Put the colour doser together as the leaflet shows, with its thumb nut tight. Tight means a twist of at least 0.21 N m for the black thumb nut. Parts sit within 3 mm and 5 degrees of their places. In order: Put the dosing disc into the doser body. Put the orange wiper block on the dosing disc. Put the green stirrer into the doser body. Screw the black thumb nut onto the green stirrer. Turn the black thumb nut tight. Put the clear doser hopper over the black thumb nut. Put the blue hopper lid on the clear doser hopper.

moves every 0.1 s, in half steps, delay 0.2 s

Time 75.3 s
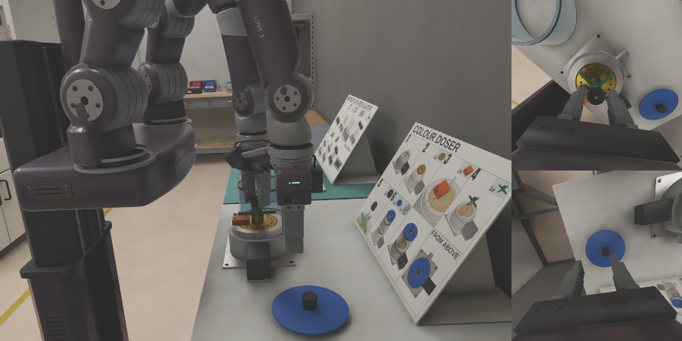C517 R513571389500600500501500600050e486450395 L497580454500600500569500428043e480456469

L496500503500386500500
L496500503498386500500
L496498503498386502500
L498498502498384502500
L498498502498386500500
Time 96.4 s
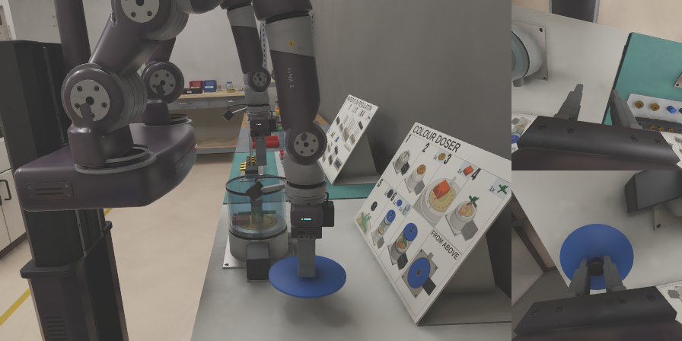C517 R519584401501600500513500599027e496459403 L501572514500600500501500600050e479449509

R481408555500504500500
R478414562500506500500
R476424572500508502500
R472442585502512502500
R471460595502516502500
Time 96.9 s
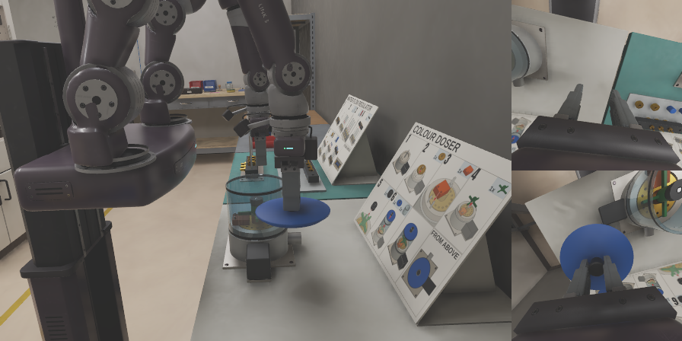C517 R514562414501600499516501599027e479445410 L501572514500600500501500600050e479449509

R470476601502518502500
R468492601502518500500
R468506599502518500500
R474514576502514502500
R484518545502508502500
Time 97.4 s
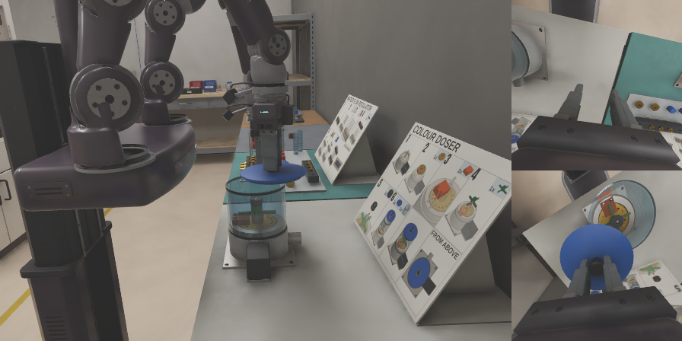C517 R506553441501600499532501595027e469441423 L501572514500600500501500600050e479449509

R492516517502504500500
R497510505
R496506501
hold
R498500500
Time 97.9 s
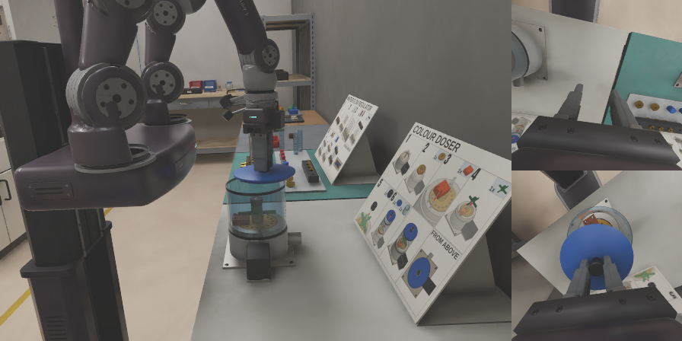C517 R503557450500600500537500593027e471443428 L501572514500600500501500600050e479449509

hold
hold
R498498498
hold
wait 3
R497498496
